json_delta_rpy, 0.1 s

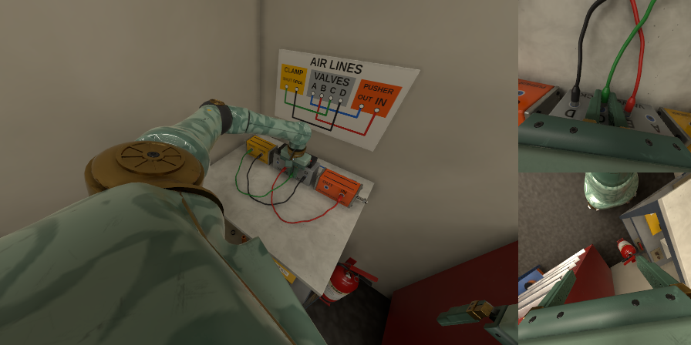R 389 -134 185, 0 0 -100, 0 100 0, 110. L 484 445 56, 5 2 -100, -33 95 0, 14. Base. Head 59 45. Camera 86 70 587, 37 61 -70, 85 -52 0

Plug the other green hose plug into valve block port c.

{"left": {"position": {"x": 0.7, "y": -0.1, "z": 0.0}, "grip": 0.00}}
